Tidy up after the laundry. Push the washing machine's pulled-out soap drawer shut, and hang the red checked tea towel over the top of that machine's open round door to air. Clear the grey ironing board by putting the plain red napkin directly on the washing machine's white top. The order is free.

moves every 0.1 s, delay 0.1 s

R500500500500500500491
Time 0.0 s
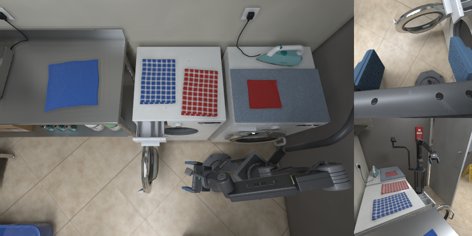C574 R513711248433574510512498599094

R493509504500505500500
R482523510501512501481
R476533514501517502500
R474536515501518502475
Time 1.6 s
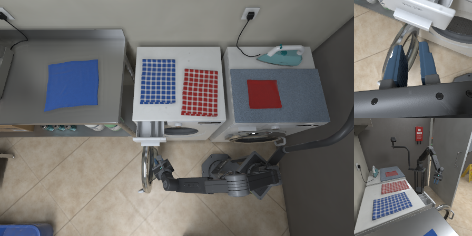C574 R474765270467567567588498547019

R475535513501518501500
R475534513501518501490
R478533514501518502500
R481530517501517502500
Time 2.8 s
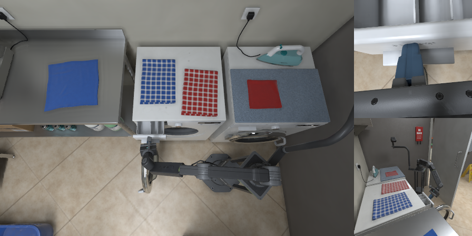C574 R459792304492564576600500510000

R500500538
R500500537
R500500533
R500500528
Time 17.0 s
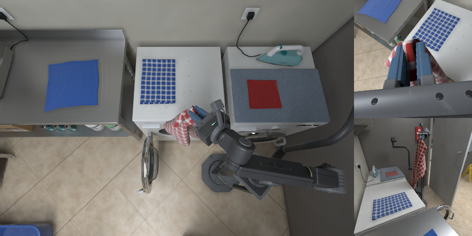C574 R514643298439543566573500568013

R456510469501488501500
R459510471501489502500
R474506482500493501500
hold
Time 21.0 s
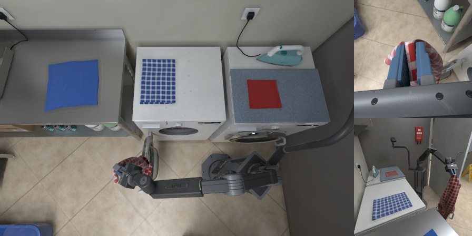C574 R436724255424558528534500594013

R512556499496501491500
R519553500496501491500
R529548500497502493500
R538541500498503495500
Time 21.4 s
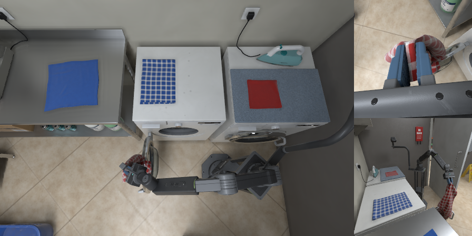C574 R442750255433570526536500593013

R546532500498504496500
R551526500498504496500
R552524500498504496500
R552526501498504496500
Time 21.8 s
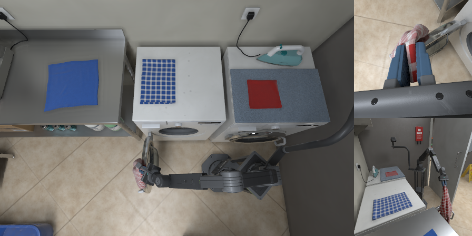C574 R462764255439574527541500591013

R549531501498504497500
R545535500498504497500
R539541501498504497500
R534545501499504497500
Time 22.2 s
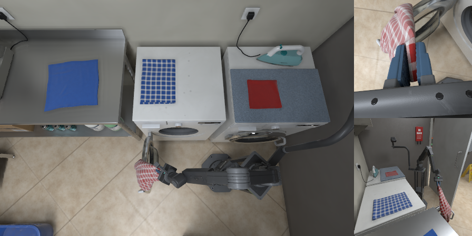C574 R482778255444578529546500589013

R529549500499504498500
R525551500499504498500
R521553500498504498500
R517553500498504498500
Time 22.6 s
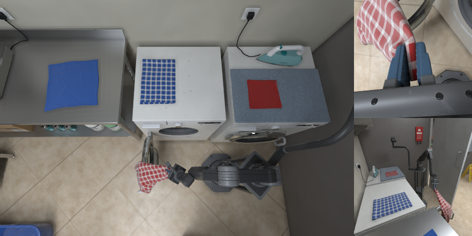C574 R494799255449580531551500586013

R510552500499503498500
R504550500499502498500
R498546500
R493543500
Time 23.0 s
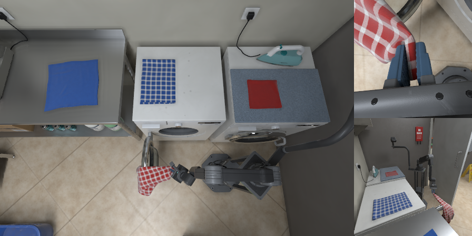C574 R497818255452582531554500584013

R488541500500500499500
R484540500
R482539500
R484537499499500500500
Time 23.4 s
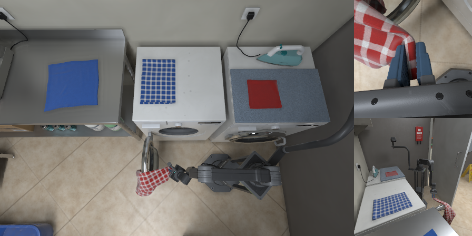C574 R492839256453583531555499584013

R490523499
hold
hold
hold
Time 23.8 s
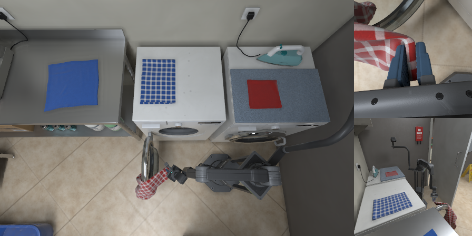C574 R488847255453583531555500584013

hold
hold
hold
hold
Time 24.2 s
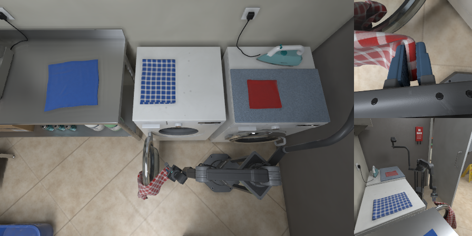C574 R488847255453583530555500584013

hold
hold
hold
hold
